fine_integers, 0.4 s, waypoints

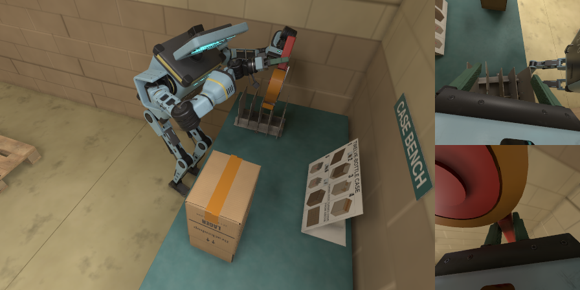R 602 6 580, 84 47 27, -27 80 -54, 22. L 470 218 385, 0 -67 -74, -100 0 1, 100. Base. Camera 913 -966 1070, -38 59 -72, 82 57 4
60159,552,57963,-6777,11032,-778,2248,47042,21791,38540,17989,-17896,6835,10012,0,0,0

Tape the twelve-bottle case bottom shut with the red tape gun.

67198,-4352,51247,-3529,15447,1963,0,47051,21770,38535,17980,-17883,6880,10012,17,-6,1
